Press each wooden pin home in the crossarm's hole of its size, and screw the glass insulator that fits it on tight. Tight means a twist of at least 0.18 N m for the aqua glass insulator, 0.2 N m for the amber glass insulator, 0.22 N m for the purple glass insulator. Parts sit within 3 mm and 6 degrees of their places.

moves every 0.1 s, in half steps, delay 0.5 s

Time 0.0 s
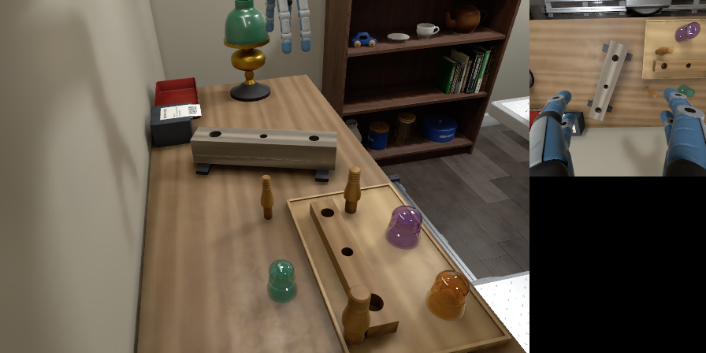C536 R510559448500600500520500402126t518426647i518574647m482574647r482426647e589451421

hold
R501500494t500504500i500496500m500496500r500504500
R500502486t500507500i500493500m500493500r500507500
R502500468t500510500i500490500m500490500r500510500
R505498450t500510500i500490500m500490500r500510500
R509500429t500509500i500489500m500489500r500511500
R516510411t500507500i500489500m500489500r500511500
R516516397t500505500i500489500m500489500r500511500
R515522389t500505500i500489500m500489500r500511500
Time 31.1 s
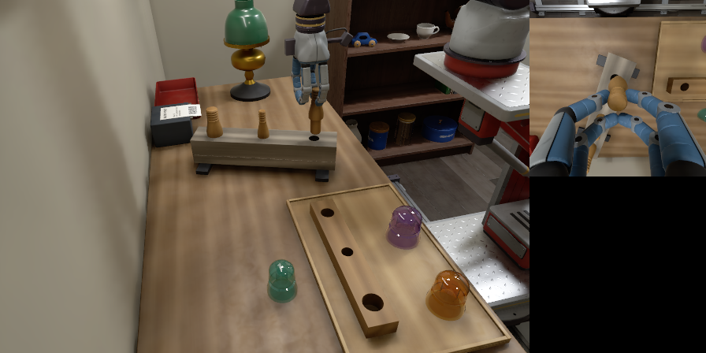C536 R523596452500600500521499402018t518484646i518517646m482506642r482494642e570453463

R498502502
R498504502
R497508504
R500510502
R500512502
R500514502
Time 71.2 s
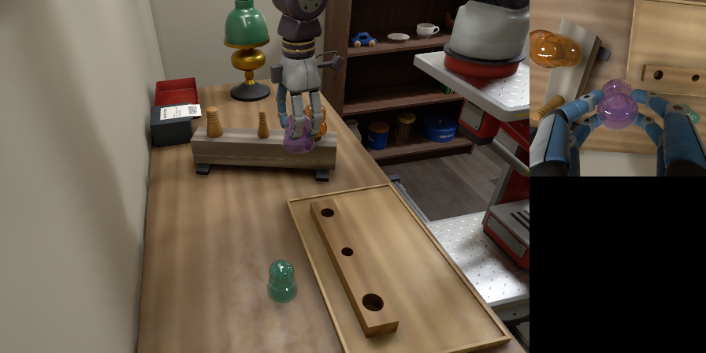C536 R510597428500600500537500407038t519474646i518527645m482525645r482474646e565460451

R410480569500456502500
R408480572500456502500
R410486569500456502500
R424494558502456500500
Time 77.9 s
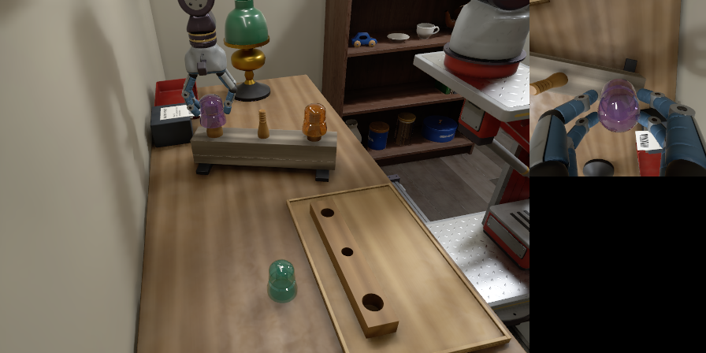C536 R466603464499600500404499473054t519465647i518535647m482535646r482465647e540482470

R498500498502380500500
R500500500502380500500
R502500498500380500500
R502500500500382500500
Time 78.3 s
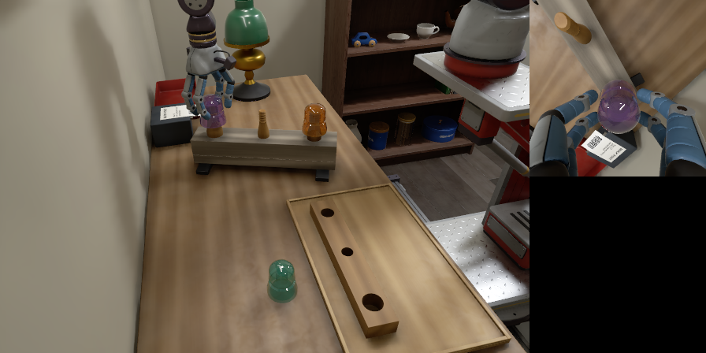C536 R466604464500600499456499410054t519465647i518535647m482535646r482465647e540482470

R500500500500382500500t500502500i500498500m500499501r500502500
R500500500500390500500t500506500i500494500m500495501r500506500
R500500500500404500500t500509500i500491500m500492501r500509500
R500500500500440500500i500489500m500489500r500511500
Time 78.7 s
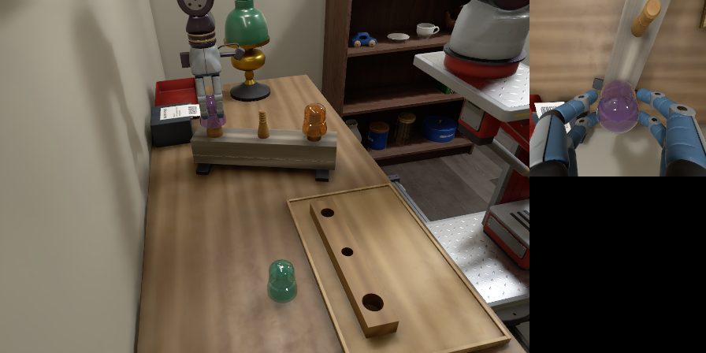C536 R465603464500600500537500407054t519465647i518535647m482535646r482465647e540482470

R500500500500474500500t500506500i500494500m500494500r500506500
Rt500502499i500498499m500498499r500502499
Rt500507498i500491497m500491497r500510497
Rt500512496i500483494m500483494r500518494
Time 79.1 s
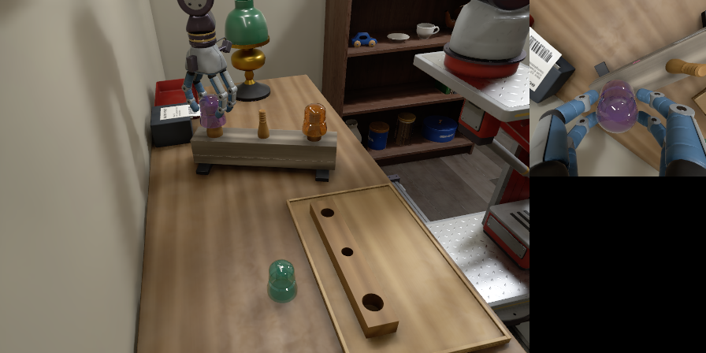C536 R466604464500600500592500461048t519468647i518532647m482532647r482468647e540482470

R500500498500518500500t500516495i500479493m500478493r500523493
R500500498500546500500m500480494
R500500498500578500500
R500500500500602500500
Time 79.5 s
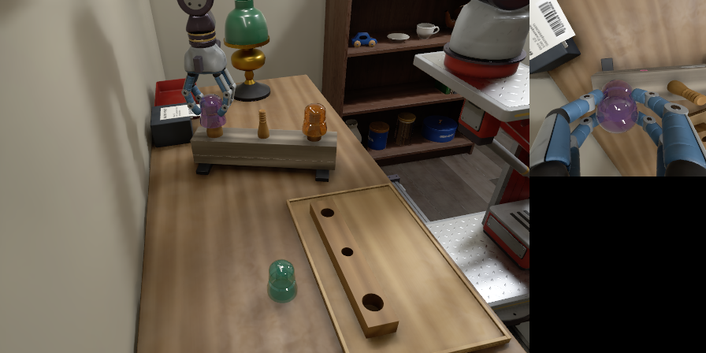C536 R465603464500600500598500479040t519472647i518528647m482528647r482471647e540482470

R500500500500616500500
R500500500500620500500
R500500500500620500500
R500500500500620500500
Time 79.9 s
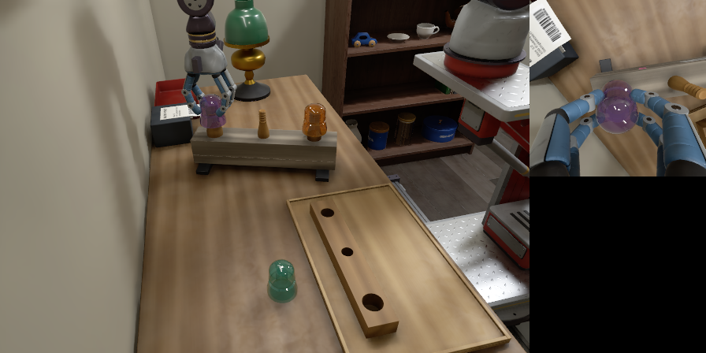C536 R465604464500600500591500460036t519473646i518526646m482526646r482472646e540483470

R500500500500620500500
R500500500500620500500
R500500500500620500500
R500500500498620500500
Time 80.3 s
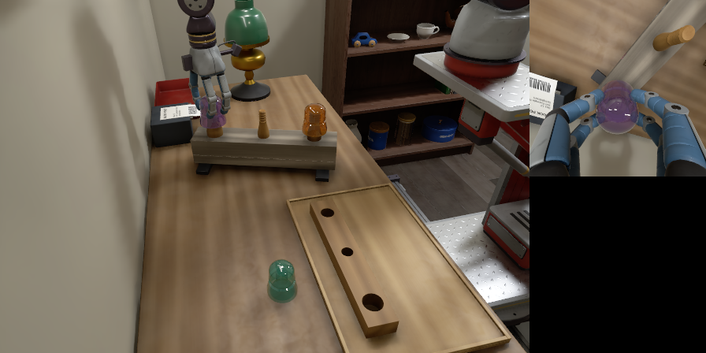C536 R465604464500600500535500406036t519474646i518526646m482526646r482472646e540483470

R502500500498620500500
R502500500500620500500
R502500500500620500500
R502500500500620500500
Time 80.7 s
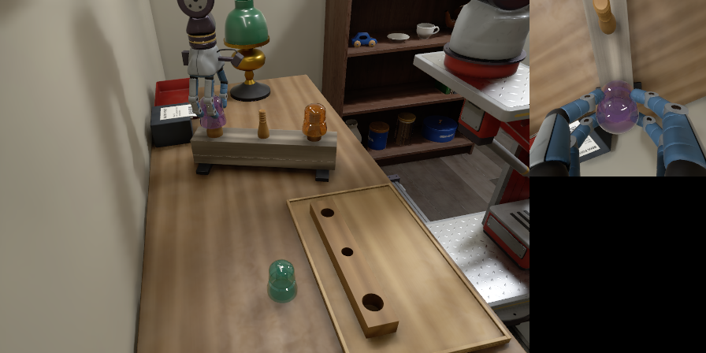C536 R465604464500600500454500411036t519474646i518526646m482527646r482473646e539483470

R502498500500620500500
R502498500500620500500
R502498500500620500500m501479494
R502500500498620500500
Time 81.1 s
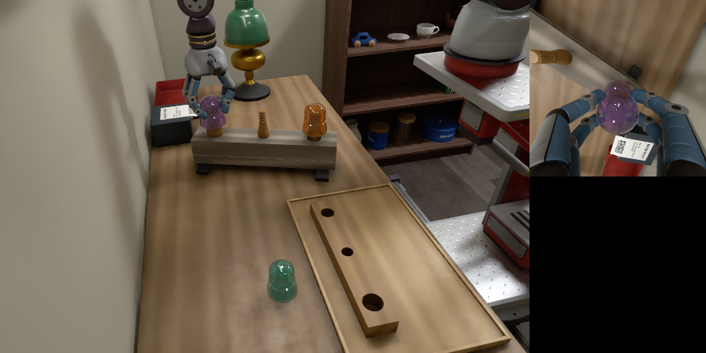C536 R465604464500600500403500475036t519474646i518526646m482527646r482473646e539483470

R502500500498620500500
R502500500500620500500
R502500500500610500500t499507498i500489497m500489497r500510497
R502500500500596500500t500501500i500500501m500500501r500501500
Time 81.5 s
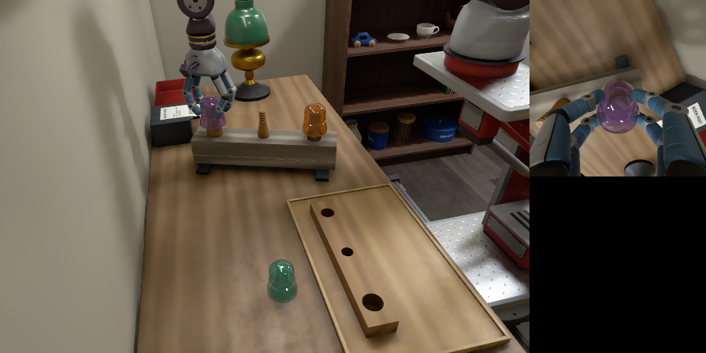C536 R465605464499600500417499555036t519474646i518527646m482527646r482473646e539483470

R502498500500570500500t500499500i500501500m500501500r500499500
R502498500500540500500
R502498500500500500500t500500499i500501500m500501500r500499500
R502498500500462500500t500500499i500501500m500501500
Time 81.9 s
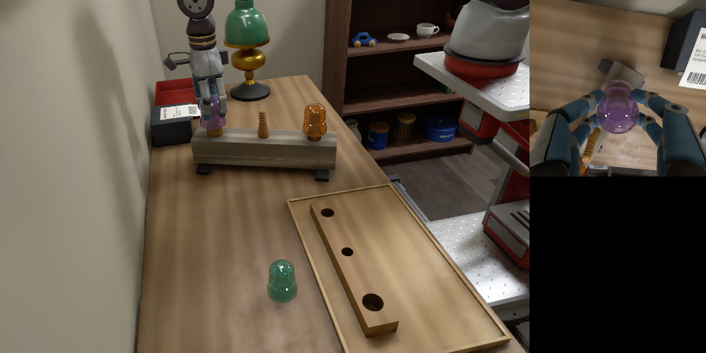C536 R465605464500600500485500599036t519474646i518526646m482527646r482473646e539483470

R500500500500428500500t500496500i500505500m500505500r500496500
R500500500500402500500t499492500i500507499m500506499r500493499
R500502500500388500500t499492500i500507499
R500500500500382500500t499496500i500503500m500503500r500497500
